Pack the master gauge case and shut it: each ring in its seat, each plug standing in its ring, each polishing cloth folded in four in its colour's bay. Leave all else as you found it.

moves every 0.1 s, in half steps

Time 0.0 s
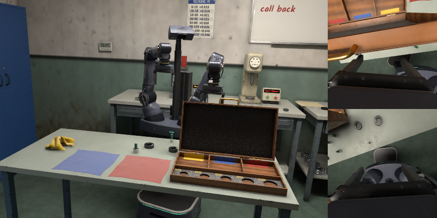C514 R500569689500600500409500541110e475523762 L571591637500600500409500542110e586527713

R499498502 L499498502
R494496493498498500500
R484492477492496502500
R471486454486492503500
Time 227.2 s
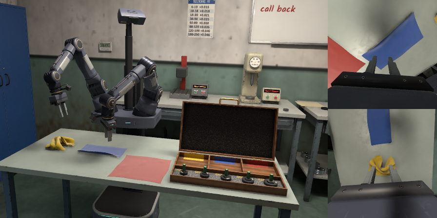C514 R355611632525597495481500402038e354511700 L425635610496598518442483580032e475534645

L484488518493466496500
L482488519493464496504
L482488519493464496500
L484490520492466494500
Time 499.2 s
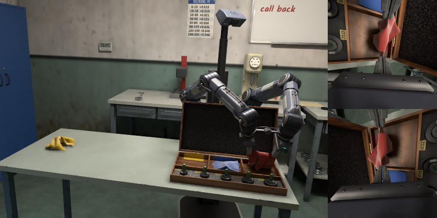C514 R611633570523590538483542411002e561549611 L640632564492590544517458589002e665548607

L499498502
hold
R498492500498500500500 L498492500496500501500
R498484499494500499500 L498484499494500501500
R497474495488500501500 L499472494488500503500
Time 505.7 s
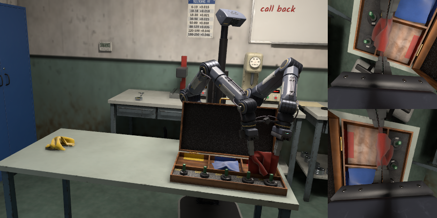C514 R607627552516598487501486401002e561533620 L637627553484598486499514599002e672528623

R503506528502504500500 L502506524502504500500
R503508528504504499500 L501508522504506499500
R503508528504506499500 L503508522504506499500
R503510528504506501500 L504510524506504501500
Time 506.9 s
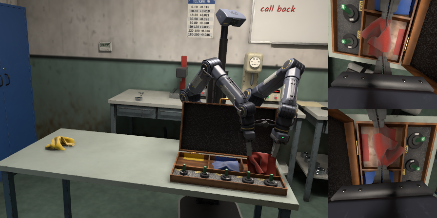C514 R610635568515599496491497400002e564531622 L640635565484599499510503599002e675530623

R501520520508506498500 L502520516508504498500
R503518520508504498500 L502520518508504498500
R503518520508504500500 L504520518510504498500
R503520520508504500500 L502518516508504500500
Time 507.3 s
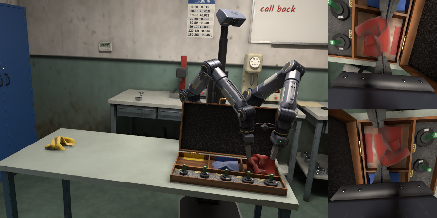C514 R611639571516599501487503401002e564533621 L640639568485599505513497599002e675532621

R502516518508504498500 L501516512506504501500
R501510514 L500510510504504499500
R500504508502502500500 L499506506
hold
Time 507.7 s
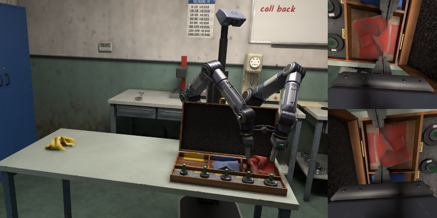C514 R612642574516599504485507401002e564534620 L641642570485599509516494599002e675534619

R499498502
hold
L497498503502500500500
R499502504502500500500 L499502502504500499500
R498508509506502499500 L499506504506500499500
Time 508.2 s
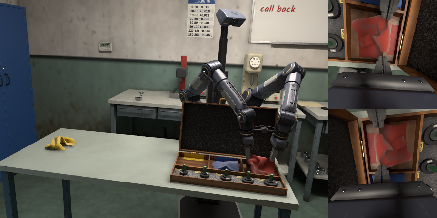C514 R612642574516599505485507401002e564535620 L641642570485598510516492598002e675535619

R499514513510502498500 L500512508508502498500
R501518514510502498500 L501516512510504498500
R499518515512502497500 L501520514510504498500
R500518516512504497500 L501518512510502498500
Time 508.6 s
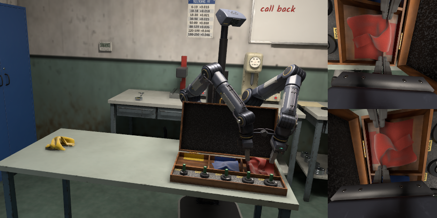C514 R612646576518598511484514402002e564538617 L641646572487598516517486597002e674538616

R500518516510504498500 L499518513512502497500
R501516514510502498500 L498516511510502498500
R498514511508500498500 L501516512508502498500
R498514509508500498500 L500514510506500499500
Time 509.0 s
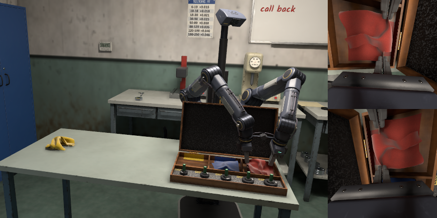C514 R612650579519596518482521404002e563541615 L641650574489597523519479596002e673541613

R498512509 L502512508506500499500
R499508506504500499500 L499508506
hold
hold
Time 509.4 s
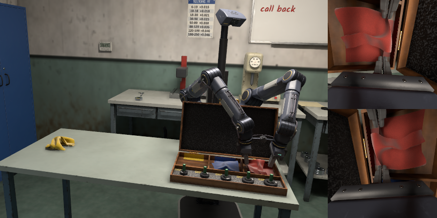C514 R612652580520596521482524405002e563543614 L641652575489596526518476595002e673543612

hold
hold
R499498502500500500514 L500498502500500500515
R499498502500500500507 L500498502500500500506
hold
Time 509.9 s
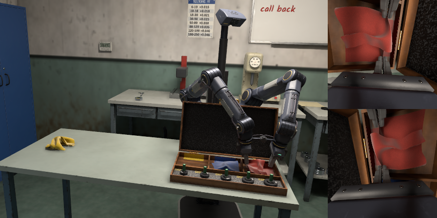C514 R612652580520596521482524405002e563543614 L642652575489596526518476595002e673543612

hold
hold
hold
R499500502500500500497
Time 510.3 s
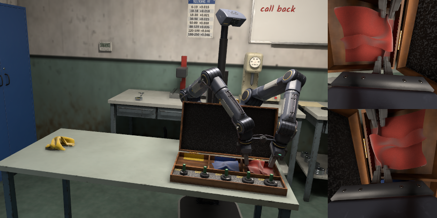C514 R612652580520596521482524405002e563543614 L642652575489596526518476595006e673543612

hold
R499498502500500500511 L497498503500500500507
hold
hold
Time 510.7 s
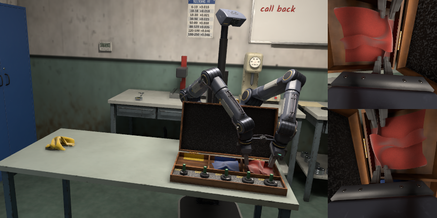C514 R612652580520596521482525405013e563543614 L641652575489596526518476595013e673543612

hold
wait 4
L499498502502500500500
R497496507504500499500 L499496506504500499500
R499492513506500499500 L500490510506500499500
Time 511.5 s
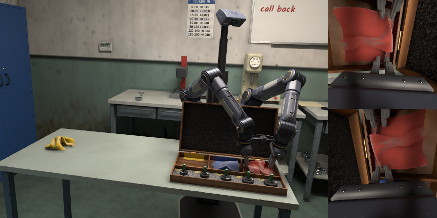C514 R612652580520596522482525405013e563543613 L641651575489596527518475595013e673543612

R501486514508500498500 L501486514508500498500
R501482512508500498500 L501482512508500498500
R500478510506500499500 L501478512508500498500
R498476509504500499505 L500476508504500499504
